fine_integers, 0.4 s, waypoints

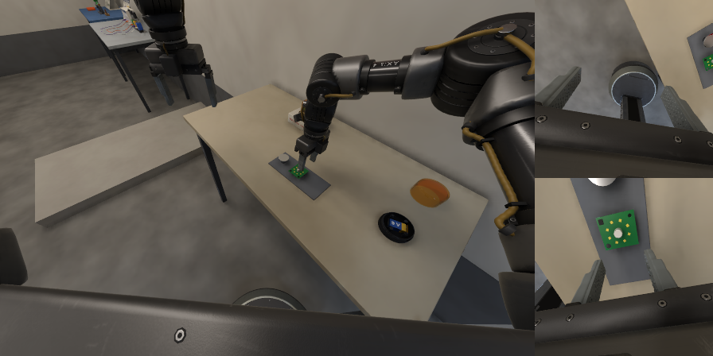R 572 -103 83, -1 0 -100, 73 -68 -1, 54. L 572 241 296, 0 0 -100, 0 -100 0, 110. Camera 127 6 535, 63 4 -78, 7 -100 0
57238,-10282,8338,-28809,-12470,127,5437,57185,24056,29647,31416,-1,3,11000

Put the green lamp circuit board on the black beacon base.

58780,-8294,6808,-28921,-12284,8,5437,57154,24000,29669,31416,10,-1,11000
